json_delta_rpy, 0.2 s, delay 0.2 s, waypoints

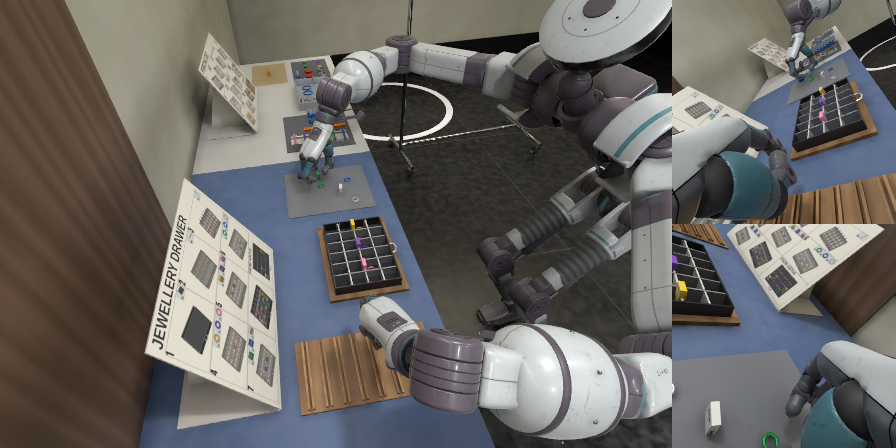R 774 -251 32, 0 0 -100, 84 54 0, 17, tips 24 32 133, 26 84 135, 8 54 92. L 815 373 92, 5 -20 -98, -25 95 -20, 0, tips 45 -96 117, 40 -136 150, 7 -50 80. Base. Camera 966 719 742, -17 -71 -68, -96 28 -5

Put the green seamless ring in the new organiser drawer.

{"right": {"position": {"x": 0.0, "y": 0.0, "z": -9.0}, "rotation": {"roll": -0.1, "pitch": 0.0, "yaw": -0.2}, "grip": 0.15, "thumb": {"thumb_x": -0.1, "thumb_y": 0.2, "thumb_z": 0.0}, "index": {"index_x": -0.3, "index_y": 0.5, "index_z": -0.2}, "middle": {"middle_x": 0.0, "middle_y": 0.0, "middle_z": 0.1}}, "left": {"position": {"x": 0.3, "y": 0.0, "z": -0.1}, "thumb": {"thumb_x": 0.0, "thumb_y": 0.0, "thumb_z": -0.1}, "index": {"index_x": -0.5, "index_y": 0.9, "index_z": 0.1}, "middle": {"middle_x": 0.0, "middle_y": 0.0, "middle_z": 0.5}}}
